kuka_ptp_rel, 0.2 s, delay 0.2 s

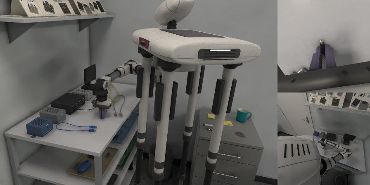R joints -10 88 -98 129 83 -85 -11, 340 355 12, 0 0 -100, 49 87 0, 9. Torso joints 607. Base. Camera -950 537 686, 89 -29 -36, -30 -95 4

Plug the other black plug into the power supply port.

PTP_REL {A1 -1.24, A2 0.23, A3 1.55, A4 -1.33, A5 1.25, A6 -0.95, A7 4.38}
GRIP(0.0)
